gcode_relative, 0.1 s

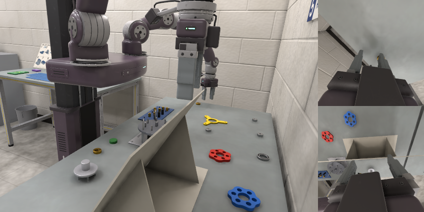R 423 -394 315, 1 -1 -100, 0 -100 1, 94. L 411 535 52, 0 0 -100, -80 -60 0, 46. Base. Camera 482 -817 409, -26 91 -31, 96 29 4

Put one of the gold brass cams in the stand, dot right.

T2 G91 G1 X-2.9 Y-0.4 Z-4.6 A-0.2 B0.2 C0.9 S46.3
